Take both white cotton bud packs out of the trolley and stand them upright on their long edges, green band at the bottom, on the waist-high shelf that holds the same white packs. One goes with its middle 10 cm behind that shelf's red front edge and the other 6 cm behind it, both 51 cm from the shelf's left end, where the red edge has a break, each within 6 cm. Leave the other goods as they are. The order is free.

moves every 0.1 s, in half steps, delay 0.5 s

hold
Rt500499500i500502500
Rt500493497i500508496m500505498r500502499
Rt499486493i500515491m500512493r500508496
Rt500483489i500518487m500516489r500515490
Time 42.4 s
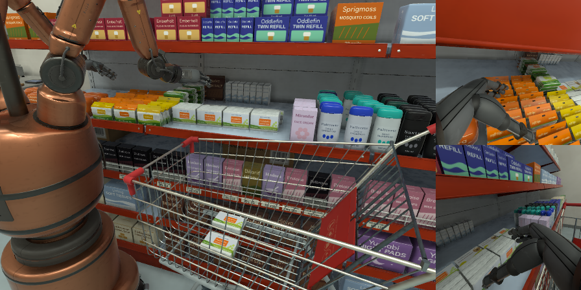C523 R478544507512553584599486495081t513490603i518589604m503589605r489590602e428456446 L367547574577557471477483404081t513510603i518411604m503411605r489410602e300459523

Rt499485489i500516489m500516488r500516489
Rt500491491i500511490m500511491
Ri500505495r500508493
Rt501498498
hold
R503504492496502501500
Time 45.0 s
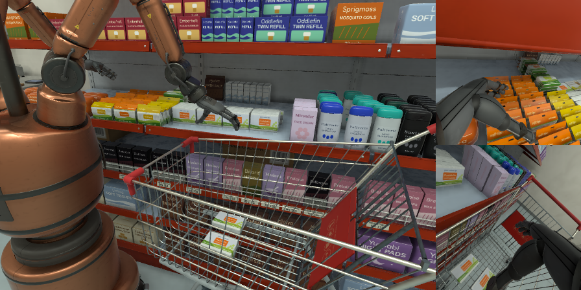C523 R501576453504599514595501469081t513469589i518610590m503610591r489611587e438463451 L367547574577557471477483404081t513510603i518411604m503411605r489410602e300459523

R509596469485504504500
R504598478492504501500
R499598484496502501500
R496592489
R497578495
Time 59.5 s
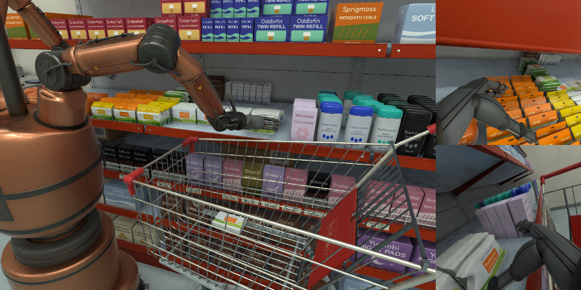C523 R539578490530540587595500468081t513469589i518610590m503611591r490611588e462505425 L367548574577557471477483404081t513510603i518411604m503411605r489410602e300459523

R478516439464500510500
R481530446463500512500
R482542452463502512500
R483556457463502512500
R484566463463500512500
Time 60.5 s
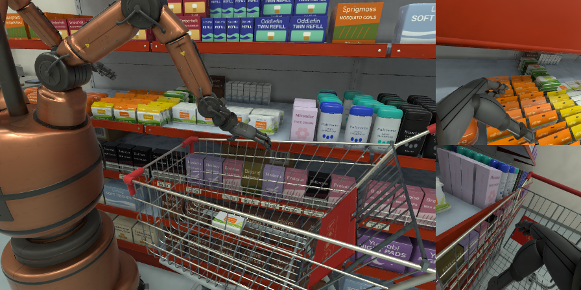C523 R526592455515590540595498468081t513469589i518610590m503611591r490611588e457486436 L367548574577557471477483404081t513510603i518411604m503411605r489410602e300459523

R492606488474500508500
R493608495479500505500
R496608501485500504500
R499606508491500503500
R498604510
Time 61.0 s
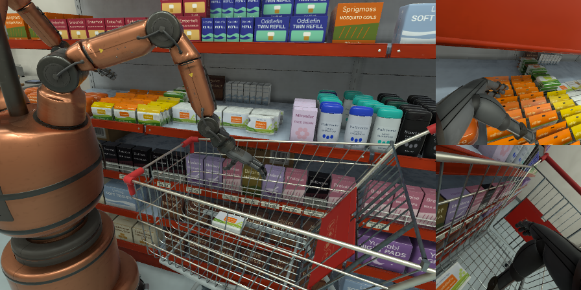C523 R522619448506599510595498468081t513469589i518610590m503611591r490611588e465504455 L367548574577557471477483404081t513510603i518411604m503411605r489410602e300459523

R498592510498500500500
R500578510
R500558510
R499540506
R500520502
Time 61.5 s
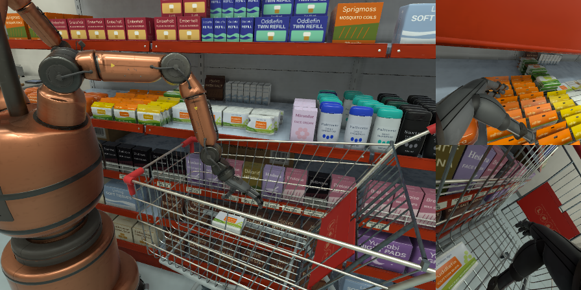C523 R521648448502600498595498469081t513469589i518610590m503611591r490611588e466533466 L367548574577557471477483404081t513510603i518411604m503411605r489410602e300459523

R500506500
hold
hold
R504516503503500496500
R507534505507498495500
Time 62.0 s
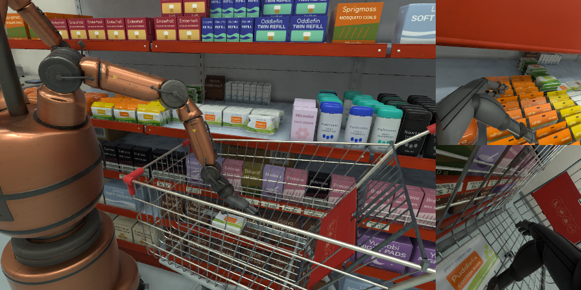C523 R521662449502600497595497468081t513469589i518610590m503611591r490611588e463549467 L367548574577557471477483404081t513510603i518411604m503411605r489410602e300459523

R505542505
R502540500
R493526483502498500500
R488512461500496500500
R486502451500496498500
R484500451500494500500
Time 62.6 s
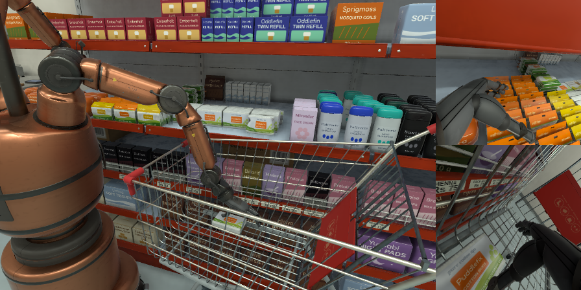C523 R523667450504600500595496469081t513469589i518610590m503611591r490611588e461556465 L367548574577557471477483404081t513510603i518411604m503411605r489410602e300459523

R487488459
R488478476500498500500
R484468501498502502500
R476468524495506503500
R468478543493510505500
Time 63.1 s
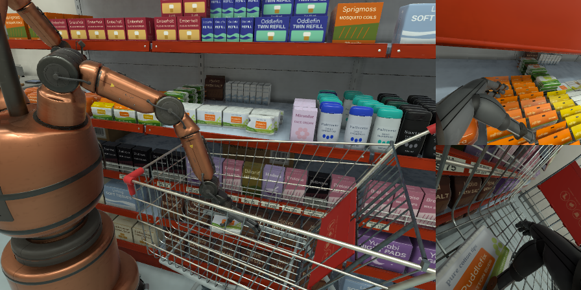C523 R520672442504600500596496472081t513469589i518610590m503611591r490611588e461558455 L367547574577557471477483404081t513510603i518411604m503411605r489410602e300459523

R463490549493512507500
R468494543493510505500
R477496531495508503500
R487498516497504504500
hold
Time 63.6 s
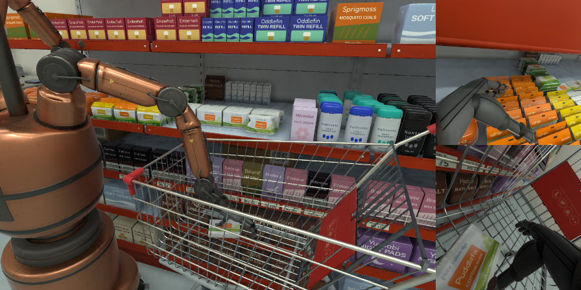C523 R515666442502600498595497470081t513469589i518610590m503611591r490611588e464549461 L367547574577557471477483404081t513510603i518411604m503411605r489410602e300459523

hold
hold
hold
hold
R500500502
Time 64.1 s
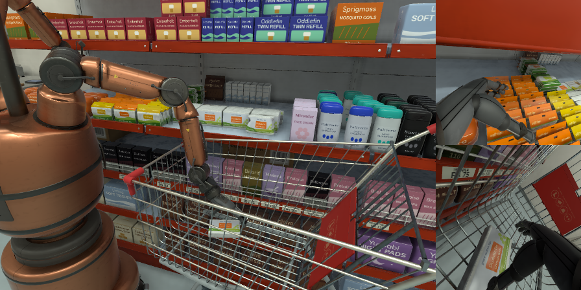C523 R508665450498600494593499464081t513469589i518610590m503611591r490611588e462547473 L367548574577557471477483404081t513510603i518411604m503411605r489410602e300459523

hold
R500500500
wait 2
R498502502498494500500
R495504503498486500500
R493506505496480501500
R493506507496476501500
R490508509496472501500
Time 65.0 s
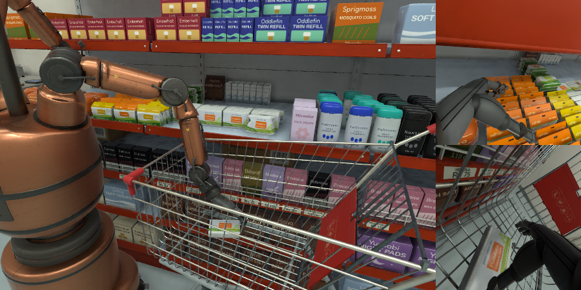C523 R508665450498600493593500464081t513469589i518610590m503611591r490611588e462547473 L367548574577557471477483404081t513510603i518411604m503411605r489410602e300459523

R491508507496472501500
R491514507496476501500
R495522505498482500500
R497526504
R500526500500498500500
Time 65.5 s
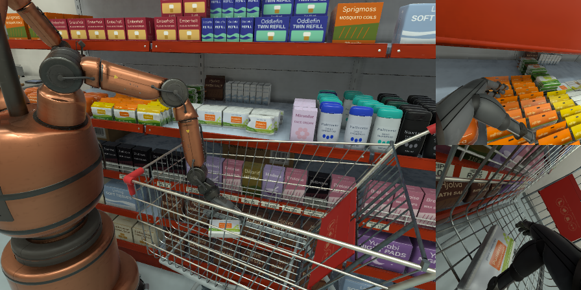C523 R507666451499600490598499480081t513469589i518610590m503611591r490611588e462548471 L367548574577557471477483404081t513510603i518411604m503411605r489410602e300459523

R500516500
R500506500
hold
hold
Rt500503503i500494505m500494505r500493505
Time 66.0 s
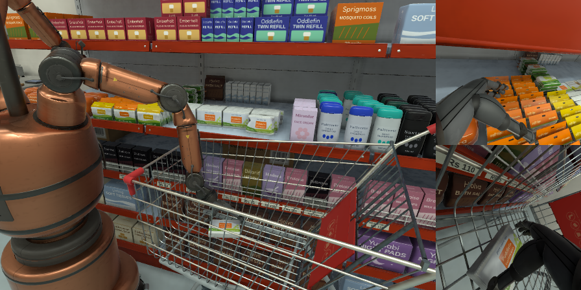C523 R506672453500599488600499496081t513469589i518610590m503611591r490611588e461554469 L367548574577557471477483404081t513510603i518411604m503411605r489410602e300459523

Rt500510509i500488509m500488509r500487509
Rt500511509i500488509m500488509r500487509
Rt500510507i500488508m500488508r500488508
Ri500488508m500488507r500488507
Rt500505502i500488506m500487505r500488505
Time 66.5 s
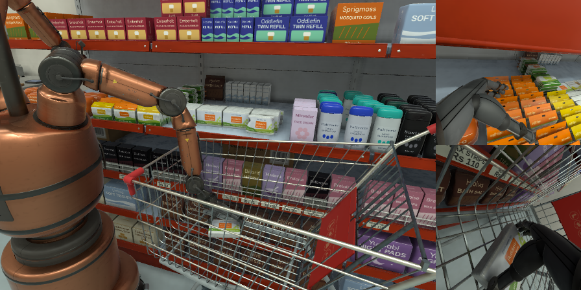C523 R506673453500599488600500496081t513469589i518609590m503610592r490610589e461555468 L367548574577557471477483404081t513510603i518411604m503411605r489410602e300459523

Rt500506503i500487505m500487503r500487503
R498500500t500507504i500488503m500488501r500488501
Rt500509504m500494500r500495500
R500498500t500508504m500495500r500496500
R500496500t500511503i500499500m500499500r500495500
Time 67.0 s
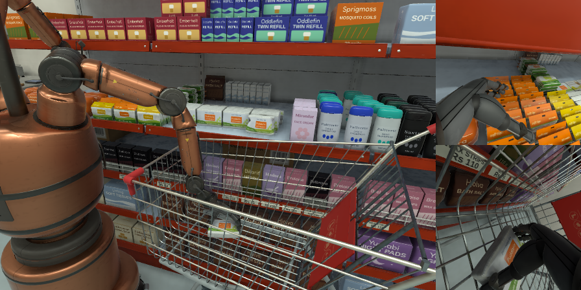C523 R506673453500599488600499496081t513481599i518592603m503592604r490592601e461555469 L367548574577557471477483404081t513510603i518411604m503411605r489410602e300459523

R500494500t500507502i500497501m500498500r500494500
R500494500t500510503i500494501m500497500
Rt500514503i500489501m500493500r500493500
hold
hold
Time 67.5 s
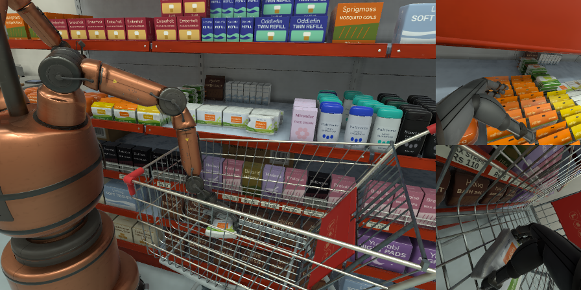C523 R506673453500599488600500496081t513488603i518582605m503581605r490582602e461554469 L367548574577557471477483404081t513510603i518411604m503411605r489410602e300459523

Rt499509502i500495500m500496500r500495500
Ri500495500
hold
hold
Rt500504500i500498500r500497500
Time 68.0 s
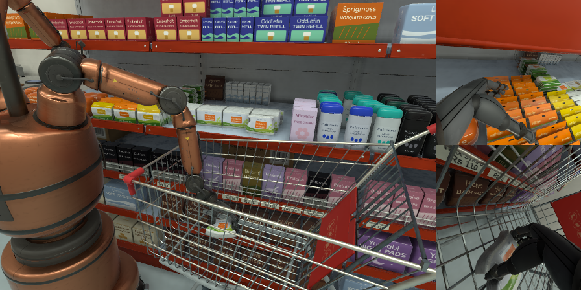C523 R506672453500599488600500496063t513499606i517574606m503575605r490575602e461553469 L367548574577557471477483404081t513510603i518411604m503411605r489410602e300459523

R500498498t500501500i500500499
R500484498t500499500i500501500
R503466496t500499499
R507444497t499500499i500501500r500497500
R507428493502500500500t499500500
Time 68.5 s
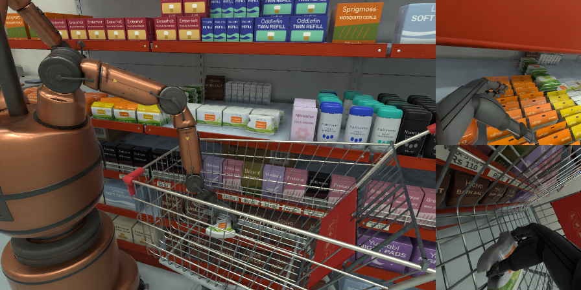C523 R506672453500599488600500496058t513502606i517571606m503573605r490572602e461553469 L367548574577557471477483404081t513510603i518411604m503411605r489410602e300459523

R509414493504502499500t499500500m500501500
R511402494506502499500t499500500
R513396496510502500500
R515396494511502498500i500501500
R515396494511502498500
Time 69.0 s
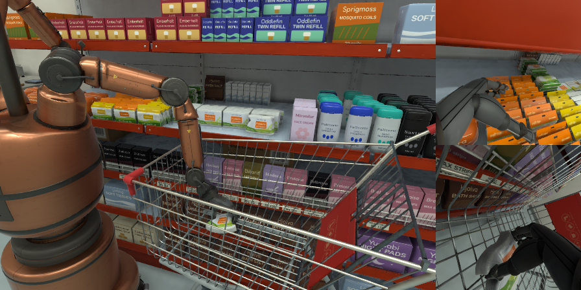C523 R507661452500599488600499496063t513498605i517573606m503573605r490571602e464542469 L367548574577557471477483404081t513510603i518411604m503411605r489410602e300459523

R515396496512502500500t500501500
R515396496512502500500
R515396496513502498500
R514396498517502497500
R518398501519504497500
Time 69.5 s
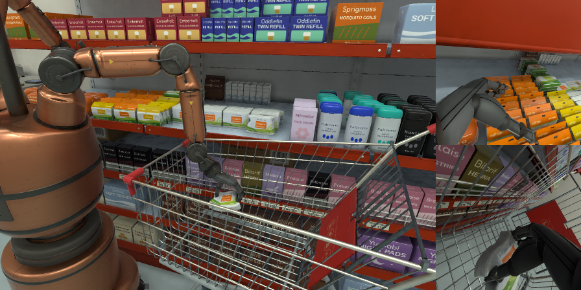C523 R510633451502600497600498494065t513496605i517574606m503574605r490570602e466515462 L367548574577557471477483404081t513510603i518411604m503411605r489410602e300459523

R521398506525504496500
R523404510529504495500
R524416512533506495500
R524432516535506496500
R523448518536506494500
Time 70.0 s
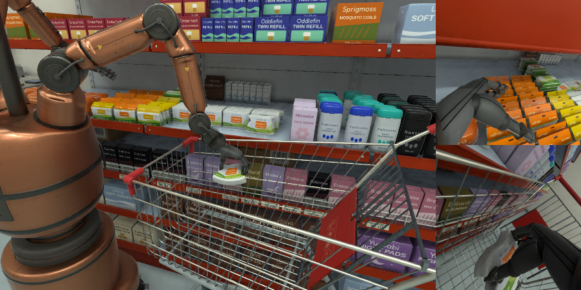C523 R515605451505599511600496491066t513495605i517574606m503574605r490570602e460490450 L367548574577557471477483404081t513510603i518411604m503411605r489410602e300459523

R523460522536506494500
R522464524538506494500
R523468522538506492500
R521470522536506492500
R520470524536506494500
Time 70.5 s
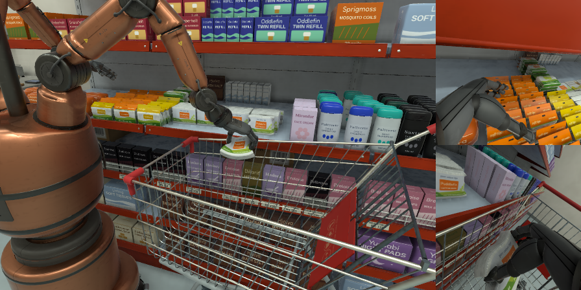C523 R521584456511591539599495485066t513495605i517574606m503574605r490570602e452479435 L367548574577557471477483404081t513510603i518411604m503411605r489410602e300459523

R523474530536506494500
R524482537536506494500
R526492547536506494500e521542485
R529500558536506494500
R533510570536506494500
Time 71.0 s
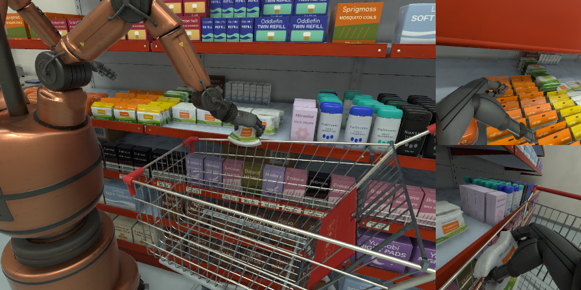C523 R528575464519572567597495477066t513495605i517574606m503574605r490570602e452482426 L367548574577557471477483404081t513510603i518411604m503411605r489410602e300459523

R535520581536506494500
R531526580529504495500
R526530573521502493500
R520530562515502494500
R516532551509502497500
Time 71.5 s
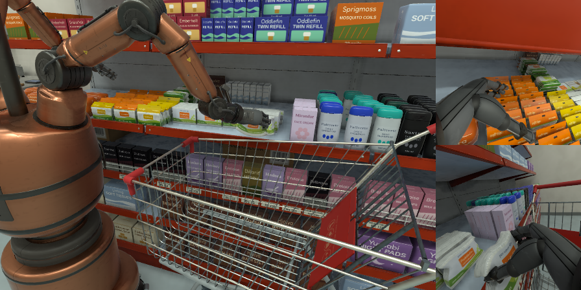C523 R536572478527545585596498471066t513495605i517574606m503574605r490570602e458494424 L367547574577557471477483404081t513510603i518411604m503411605r489410602e300459523

R510530534504500499500
R505528517
R503518507
hold
R498502500
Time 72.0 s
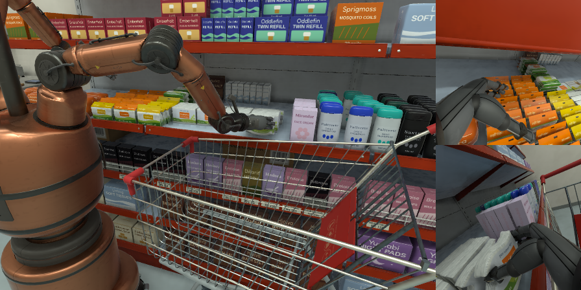C523 R543580497531527591595500468066t513495605i517574606m503574605r490570602e466513432 L367548574577557471477483404081t513510603i518411604m503411605r489410602e300459523

hold
hold
hold
hold
hold
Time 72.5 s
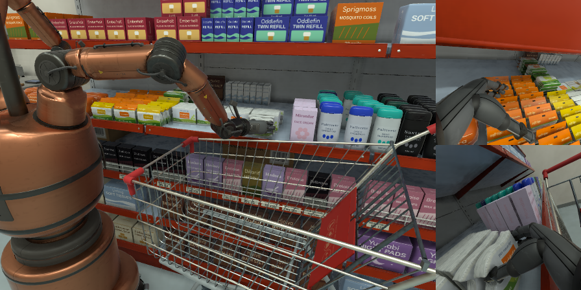C523 R544584500531526592595500468066t513495605i517574606m503574605r490570602e467518434 L367548574577557471477483404081t513510603i518411604m503411605r489410602e300459523

Rt499499500i500502500m500502500r500502500
Rt500488497i500516496m500516497r499517498
R498500502t499478489i500529488m500528491r500530492
R495500503t499477485i500531485m500529488r500532489
R493498503t499483487i500522488m500519491r500522490
R494498501t500492492i500511493m500513492r500513493
Rm500507496r500508495
R498500500
hold
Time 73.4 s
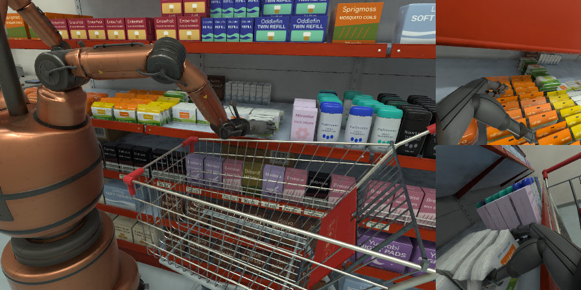C523 R544584500531526591595500468081t513481599i517594599m503593601r489591599e467518434 L367548574577557471477483404081t513510603i518411604m503411605r489410602e300459523

hold
hold
R494496487
R488492474
R482484460498500502500
